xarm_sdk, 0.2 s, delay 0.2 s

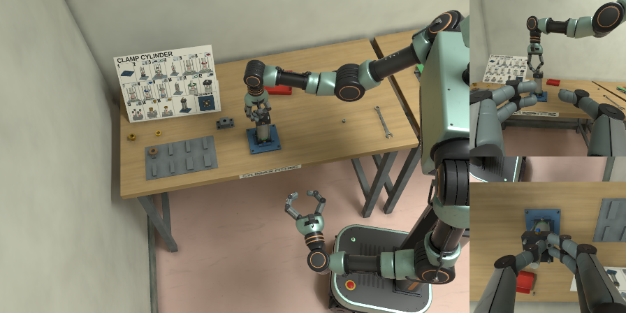R 628 -224 1049, 0 -1 -100, 92 40 -1, 1, tips 0 -11 145, 12 8 147, -12 8 146. L 422 94 1080, 37 -92 11, -93 -37 0, 29, tips 0 24 129, 12 -23 131, -12 -23 131. Base. Camera 395 754 2317, 19 -52 -84, -97 -21 -9
right.set_servo_cartesian([628.4, -224.1, 1049.5, -179.7, 0.5, 113.6])
right.set_gripper_position(10)
right.move_thumb(0.0, -10.6, 144.8)
right.move_index(11.5, 7.7, 146.8)
right.move_middle(-11.5, 8.2, 146.3)
left.set_servo_cartesian([421.8, 94.5, 1080.4, 0.9, -83.9, 110.8])
left.set_gripper_position(197)
left.move_thumb(0.0, 23.5, 129.2)
left.move_index(11.5, -23.0, 130.6)
left.move_middle(-11.5, -22.7, 130.5)
base.move(0.0, 0.0, 0.0)

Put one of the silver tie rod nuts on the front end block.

right.set_servo_cartesian([627.7, -224.7, 1047.1, -179.6, 0.5, 113.6])
right.set_gripper_position(0)
right.move_thumb(0.0, -4.9, 142.3)
right.move_index(11.5, 3.5, 145.4)
right.move_middle(-11.5, 3.4, 144.4)
left.set_servo_cartesian([421.9, 94.4, 1080.4, 0.4, -83.9, 111.3])
left.set_gripper_position(195)
left.move_thumb(0.0, 23.6, 129.2)
left.move_index(11.5, -22.4, 130.8)
left.move_middle(-11.5, -22.6, 130.1)
base.move(-0.1, 0.0, 0.0)
